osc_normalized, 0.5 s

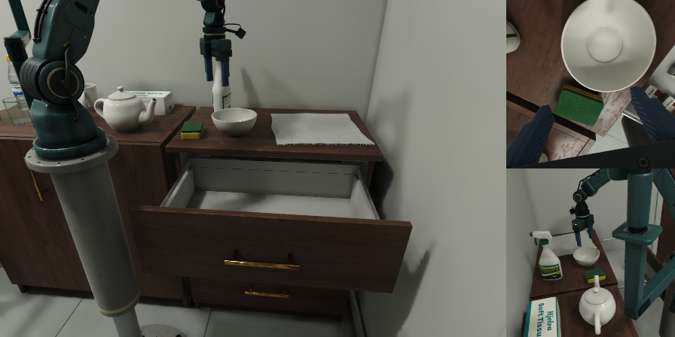R 453 116 380, 0 0 -100, -3 -100 0, 83. Camera -82 -727 591, 55 69 -47, 78 -63 0

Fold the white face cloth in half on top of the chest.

[0.309, -0.579, 0.159, 0.005, 0.000, -0.396, 0.45]
